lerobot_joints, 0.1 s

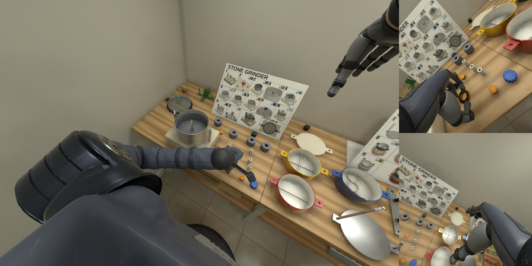R joints 105 15 -72 91 -111 101 -110, 550 2 482, 0 0 -100, 100 0 0, 96, tips 15 -12 123, 21 106 124, 4 106 125, -13 107 122, -28 104 102. L joints 15 34 -49 122 3 -83 57, 434 128 59, 0 0 -100, -100 -1 0, 16, tips 17 -25 107, 18 -67 108, 6 -45 63, -10 -43 56, -22 -42 50. Torso joints 769. Base. Head 40 52. Camera 108 49 673, 48 40 -78, 64 -77 0
{"right_j1.pos": 105.4, "right_j2.pos": 15.2, "right_j3.pos": -72.1, "right_j4.pos": 90.6, "right_j5.pos": -111.1, "right_j6.pos": 101.4, "right_j7.pos": -110.0, "right_grip.pos": 100, "right_thumb_x.pos": 14.9, "right_thumb_y.pos": -11.9, "right_thumb_z.pos": 123.1, "right_index_x.pos": 21.1, "right_index_y.pos": 105.6, "right_index_z.pos": 124.2, "right_middle_x.pos": 3.9, "right_middle_y.pos": 106.2, "right_middle_z.pos": 125.3, "right_ring_x.pos": -12.6, "right_ring_y.pos": 106.7, "right_ring_z.pos": 121.6, "right_little_x.pos": -28.2, "right_little_y.pos": 104.3, "right_little_z.pos": 102.2, "left_j1.pos": 15.4, "left_j2.pos": 33.8, "left_j3.pos": -49.2, "left_j4.pos": 121.8, "left_j5.pos": 3.2, "left_j6.pos": -82.6, "left_j7.pos": 56.9, "left_grip.pos": 17, "left_thumb_x.pos": 17.2, "left_thumb_y.pos": -25.1, "left_thumb_z.pos": 106.8, "left_index_x.pos": 17.6, "left_index_y.pos": -67.0, "left_index_z.pos": 108.1, "left_middle_x.pos": 6.1, "left_middle_y.pos": -45.2, "left_middle_z.pos": 62.5, "left_ring_x.pos": -9.9, "left_ring_y.pos": -43.0, "left_ring_z.pos": 55.6, "left_little_x.pos": -21.9, "left_little_y.pos": -41.9, "left_little_z.pos": 50.5, "t1.pos": 768.5, "forward.pos": 0.0, "left.pos": 0.0, "turn_left.pos": 0.0, "pan.pos": 40.0, "tilt.pos": 51.6}

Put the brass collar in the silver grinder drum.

{"right_j1.pos": 105.4, "right_j2.pos": 15.2, "right_j3.pos": -72.1, "right_j4.pos": 90.6, "right_j5.pos": -111.1, "right_j6.pos": 101.4, "right_j7.pos": -110.0, "right_grip.pos": 100, "right_thumb_x.pos": 14.9, "right_thumb_y.pos": -11.9, "right_thumb_z.pos": 123.1, "right_index_x.pos": 21.1, "right_index_y.pos": 105.6, "right_index_z.pos": 124.3, "right_middle_x.pos": 3.9, "right_middle_y.pos": 106.2, "right_middle_z.pos": 125.3, "right_ring_x.pos": -12.6, "right_ring_y.pos": 106.7, "right_ring_z.pos": 121.6, "right_little_x.pos": -28.2, "right_little_y.pos": 104.3, "right_little_z.pos": 102.2, "left_j1.pos": 19.4, "left_j2.pos": 34.8, "left_j3.pos": -46.9, "left_j4.pos": 125.2, "left_j5.pos": 8.3, "left_j6.pos": -87.9, "left_j7.pos": 55.8, "left_grip.pos": 1, "left_thumb_x.pos": 17.0, "left_thumb_y.pos": -27.6, "left_thumb_z.pos": 104.8, "left_index_x.pos": 18.3, "left_index_y.pos": -61.6, "left_index_z.pos": 106.2, "left_middle_x.pos": 6.1, "left_middle_y.pos": -45.2, "left_middle_z.pos": 62.4, "left_ring_x.pos": -10.1, "left_ring_y.pos": -43.3, "left_ring_z.pos": 55.5, "left_little_x.pos": -21.5, "left_little_y.pos": -41.9, "left_little_z.pos": 50.4, "t1.pos": 768.3, "forward.pos": 0.0, "left.pos": 0.0, "turn_left.pos": 0.0, "pan.pos": 39.9, "tilt.pos": 51.6}
